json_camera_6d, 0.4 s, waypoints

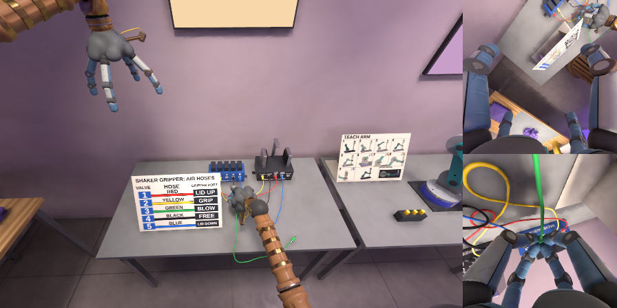R 23 213 1062, -31 -5 95, -54 -81 -22, 5, tips 0 -17 178, 18 3 178, 3 8 173, -7 -3 172. L -360 -220 666, 0 72 69, 100 -2 3, 195, tips 0 110 179, 110 0 179, 0 -110 179, -110 0 179. Base. Camera 982, 0 -72 -70
{"right": {"position": [0.023, 0.213, 1.062], "rotation": [-0.783, 0.580, -0.226, -0.540, -0.813, -0.215], "gripper": 0.005, "thumb": [0.000, -0.017, 0.178], "index": [0.018, 0.003, 0.178], "middle": [0.003, 0.008, 0.173], "ring": [-0.007, -0.003, 0.172]}, "left": {"position": [-0.360, -0.220, 0.666], "rotation": [-0.037, -0.693, 0.720, 0.999, -0.024, 0.028], "gripper": 0.195, "thumb": [0.000, 0.110, 0.179], "index": [0.110, 0.000, 0.179], "middle": [0.000, -0.110, 0.179], "ring": [-0.110, 0.000, 0.179]}, "base": [0.000, 0.000, 0.000]}

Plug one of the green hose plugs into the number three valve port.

{"right": {"position": [0.020, 0.209, 1.067], "rotation": [-0.795, 0.566, -0.221, -0.528, -0.823, -0.210], "gripper": 0.000, "thumb": [0.000, -0.008, 0.173], "index": [0.003, -0.007, 0.169], "middle": [0.000, 0.004, 0.171], "ring": [-0.004, 0.000, 0.170]}, "left": {"position": [-0.360, -0.220, 0.666], "rotation": [-0.037, -0.694, 0.719, 0.999, -0.024, 0.028], "gripper": 0.195, "thumb": [0.000, 0.110, 0.179], "index": [0.110, 0.000, 0.179], "middle": [0.000, -0.110, 0.179], "ring": [-0.110, 0.000, 0.179]}, "base": [0.000, 0.000, 0.000]}
